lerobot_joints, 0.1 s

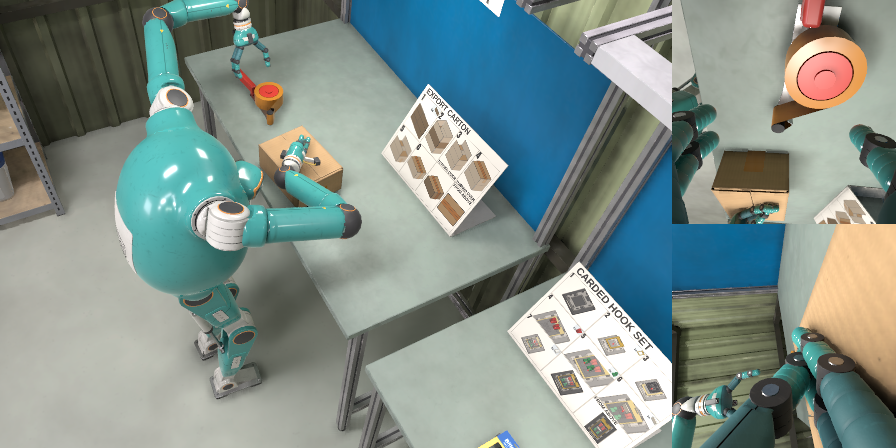R joints 80 28 -92 114 -19 -53 -81, 423 178 132, 61 77 -19, -11 -16 -98, 0, tips 0 19 145, 12 15 157, -12 9 155. L joints 74 103 -78 77 -51 82 -3, 385 539 168, 5 -35 -94, 99 16 -1, 104, tips 0 61 146, 12 -60 147, -12 -60 147. Torso joints 486. Base. Camera -226 -1187 1571, 32 54 -78, 89 -44 6
{"right_j1.pos": 79.7, "right_j2.pos": 27.6, "right_j3.pos": -91.8, "right_j4.pos": 114.1, "right_j5.pos": -18.6, "right_j6.pos": -53.4, "right_j7.pos": -81.3, "right_grip.pos": 0, "right_thumb_x.pos": 0.0, "right_thumb_y.pos": 18.8, "right_thumb_z.pos": 144.8, "right_index_x.pos": 11.5, "right_index_y.pos": 14.7, "right_index_z.pos": 156.6, "right_middle_x.pos": -11.5, "right_middle_y.pos": 8.9, "right_middle_z.pos": 155.1, "left_j1.pos": 74.4, "left_j2.pos": 102.7, "left_j3.pos": -78.5, "left_j4.pos": 77.4, "left_j5.pos": -51.3, "left_j6.pos": 82.4, "left_j7.pos": -2.7, "left_grip.pos": 83, "left_thumb_x.pos": 0.0, "left_thumb_y.pos": 61.2, "left_thumb_z.pos": 145.7, "left_index_x.pos": 11.5, "left_index_y.pos": -60.0, "left_index_z.pos": 146.9, "left_middle_x.pos": -11.5, "left_middle_y.pos": -60.1, "left_middle_z.pos": 146.7, "t1.pos": 486.4, "forward.pos": 0.0, "left.pos": 0.0, "turn_left.pos": 0.0}

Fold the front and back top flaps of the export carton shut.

{"right_j1.pos": 78.8, "right_j2.pos": 27.1, "right_j3.pos": -92.0, "right_j4.pos": 113.2, "right_j5.pos": -19.5, "right_j6.pos": -53.1, "right_j7.pos": -80.9, "right_grip.pos": 0, "right_thumb_x.pos": 0.0, "right_thumb_y.pos": 38.7, "right_thumb_z.pos": 131.0, "right_index_x.pos": 11.5, "right_index_y.pos": -3.8, "right_index_z.pos": 151.6, "right_middle_x.pos": -11.5, "right_middle_y.pos": -22.5, "right_middle_z.pos": 142.3, "left_j1.pos": 74.9, "left_j2.pos": 97.6, "left_j3.pos": -85.2, "left_j4.pos": 63.5, "left_j5.pos": -50.8, "left_j6.pos": 82.2, "left_j7.pos": -13.4, "left_grip.pos": 83, "left_thumb_x.pos": 0.0, "left_thumb_y.pos": 60.7, "left_thumb_z.pos": 145.6, "left_index_x.pos": 11.5, "left_index_y.pos": -60.3, "left_index_z.pos": 146.9, "left_middle_x.pos": -11.5, "left_middle_y.pos": -59.6, "left_middle_z.pos": 146.5, "t1.pos": 485.4, "forward.pos": -0.1, "left.pos": 0.0, "turn_left.pos": 0.0}
